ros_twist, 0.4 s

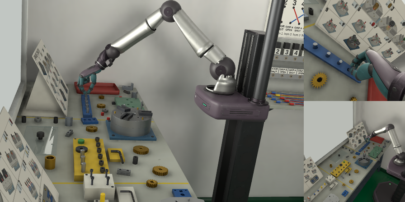R 634 -268 56, 0 0 -100, 100 0 0, 4, tips 16 39 123, 23 57 124, 6 58 124, -10 43 56, -22 41 51. Base. Camera 830 1627 631, -26 -92 -30, -97 23 11

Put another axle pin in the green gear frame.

twist: {linear: {x: -0.062, y: 0.048, z: 0.088}, angular: {x: 0.00, y: 0.00, z: 0.00}}
gripper: {position: 0.000}
thumb: {thumb_x: 0.000, thumb_y: 0.000, thumb_z: 0.000}
index: {index_x: 0.000, index_y: 0.000, index_z: 0.000}
middle: {middle_x: 0.000, middle_y: 0.000, middle_z: 0.000}
ring: {ring_x: 0.000, ring_y: 0.000, ring_z: 0.000}
little: {little_x: 0.000, little_y: 0.000, little_z: 0.000}
cmd_vel: {linear: {x: 0.000, y: 0.000}, angular: {z: 0.000}}
